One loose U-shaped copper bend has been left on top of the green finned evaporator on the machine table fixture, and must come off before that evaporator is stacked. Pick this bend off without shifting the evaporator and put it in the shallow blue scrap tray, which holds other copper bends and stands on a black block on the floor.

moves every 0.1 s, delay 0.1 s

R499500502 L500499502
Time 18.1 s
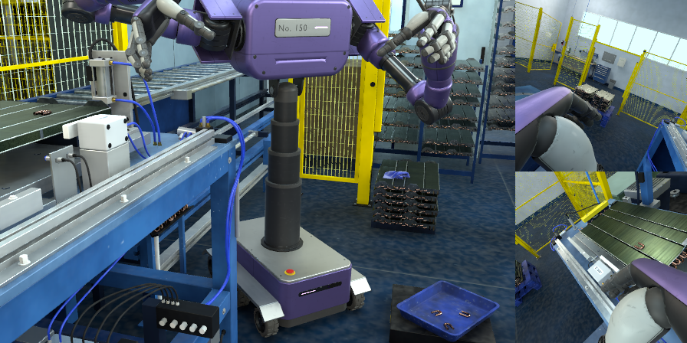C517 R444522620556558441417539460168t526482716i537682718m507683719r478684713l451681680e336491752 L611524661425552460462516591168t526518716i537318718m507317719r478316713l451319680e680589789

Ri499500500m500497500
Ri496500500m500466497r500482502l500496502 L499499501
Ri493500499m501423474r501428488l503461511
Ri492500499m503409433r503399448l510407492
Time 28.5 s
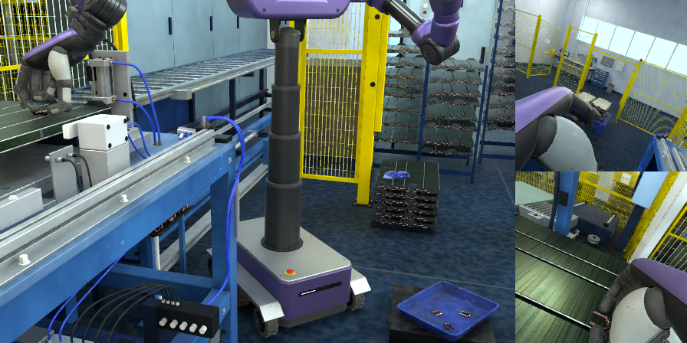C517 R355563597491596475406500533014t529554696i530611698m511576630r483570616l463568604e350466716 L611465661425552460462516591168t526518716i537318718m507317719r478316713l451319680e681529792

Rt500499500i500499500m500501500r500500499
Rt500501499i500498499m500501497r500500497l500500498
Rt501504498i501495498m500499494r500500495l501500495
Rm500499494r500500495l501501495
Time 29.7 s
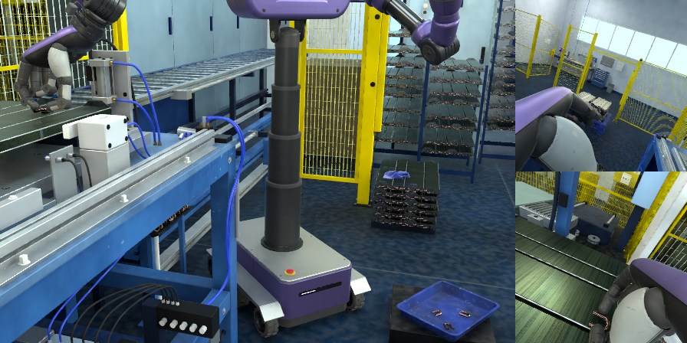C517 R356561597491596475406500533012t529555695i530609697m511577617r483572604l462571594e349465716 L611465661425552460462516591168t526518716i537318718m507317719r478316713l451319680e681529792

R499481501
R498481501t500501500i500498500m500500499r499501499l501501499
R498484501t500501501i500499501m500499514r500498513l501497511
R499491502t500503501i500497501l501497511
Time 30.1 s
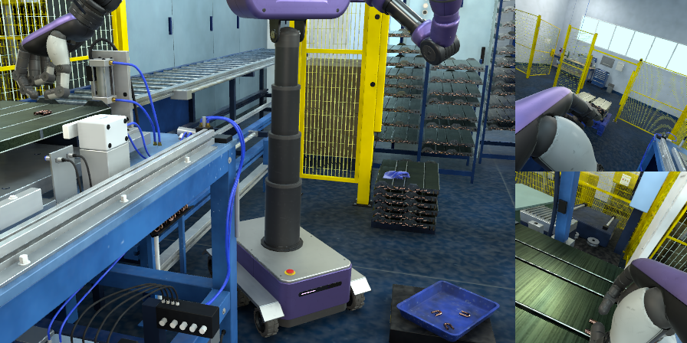C517 R355553597491596475406500533007t530558695i530606697m511577616r482573603l462571594e349463717 L611465661425552460462516591168t526518716i537318718m507317719r478316713l451319680e681529792

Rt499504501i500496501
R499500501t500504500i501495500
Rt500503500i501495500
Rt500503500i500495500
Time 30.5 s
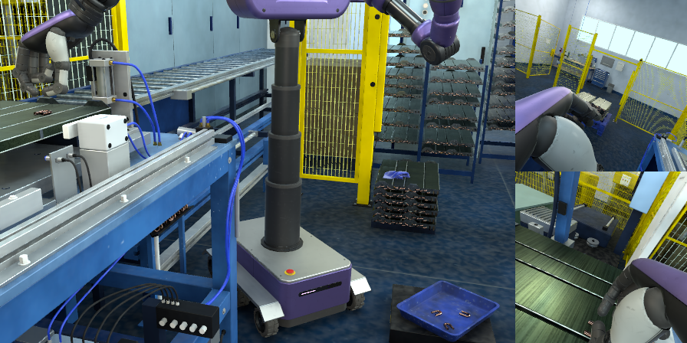C517 R355551597492597475406500533001t529562696i531602698m511576629r483571616l463568604e348462717 L611465661425552460462516591168t526518716i537318718m507317719r478316713l451319680e681529792

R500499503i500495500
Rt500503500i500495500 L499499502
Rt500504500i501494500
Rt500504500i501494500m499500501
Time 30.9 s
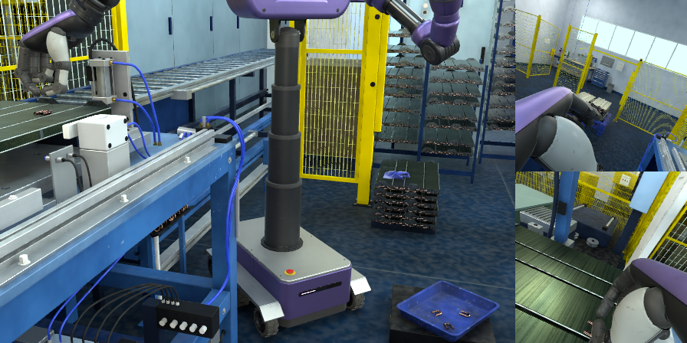C517 R356551598491596475406500533000t529565696i531596699m511576629r483571616l463568604e348462718 L611465661425552460462516591168t526518716i537318718m507317719r478316713l451319680e681529792

Rt500497499i500506499
Rt500487500i498516499
Rt499479500i497522499
Rt499483500i498517500
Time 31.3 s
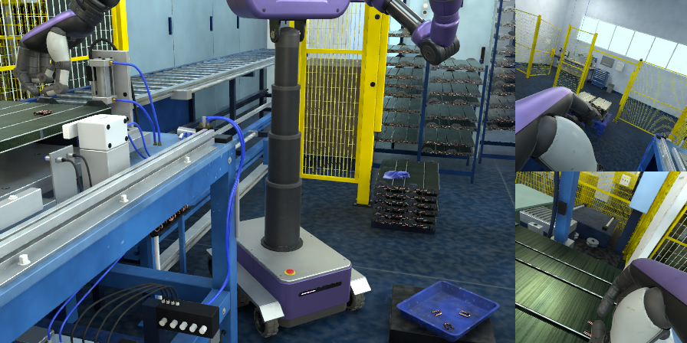C517 R356551598492596475406500533006t529558696i531606698m511576630r483571616l463568604e348462718 L611465661425552460462516591168t526518716i537318718m507317719r478316713l451319680e681529792

hold
hold
R499500501i499501500
R500505501
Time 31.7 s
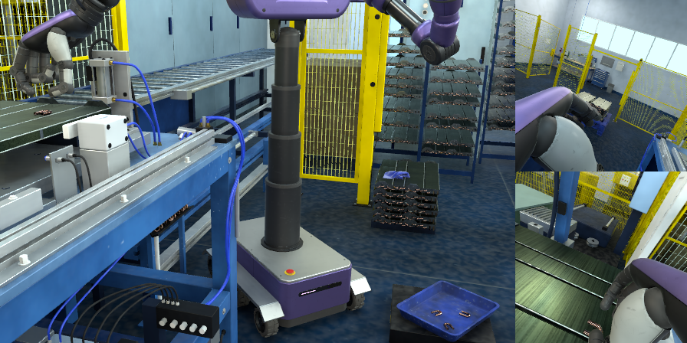C517 R356551598492596475406500533026t528545695i530619698m510576630r483571616l463568604e348462718 L611465661425552460462516591168t526518716i537318718m507317719r478316713l451319680e681529792

R501512501
R501518501500500500500
R500519502
R500517502
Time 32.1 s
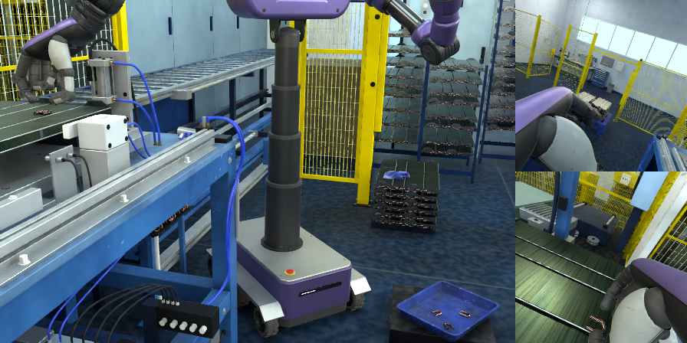C517 R356558597492597476406500533026t528545696i529619698m510576630r483571616l463568604e349464716 L611465661425553460462516591168t526518716i537318718m507317719r478316713l451319680e681529792

R500514502
R499510502
R499506501
R499503501
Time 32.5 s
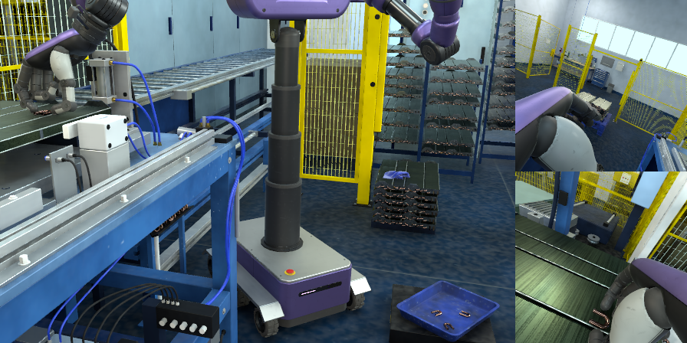C517 R356563598491597475406500533026t528545695i529618697m510576630r483571616l463568604e350466716 L611465661425552460462516591168t526518716i537318718m507317719r478316713l451319680e681529792

hold
hold
Rt501505501i500496501 L499499501
hold
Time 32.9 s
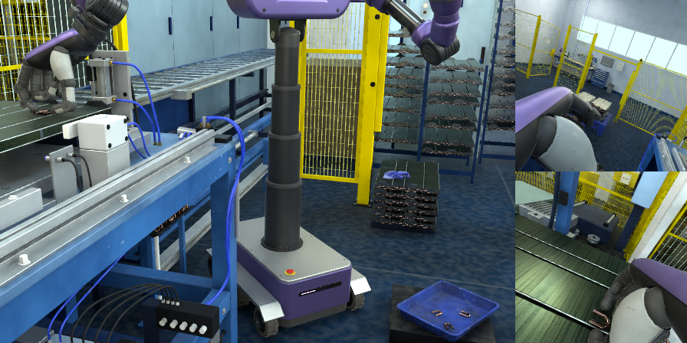C517 R356563598491597475406500533026t528545695i529618697m510576630r483571616l463568604e350466716 L611465661425552460462516591168t526518716i537318718m507317719r478316713l451319680e681529792

hold
Rt500505500i500495500
hold
Rt500504500i501496501
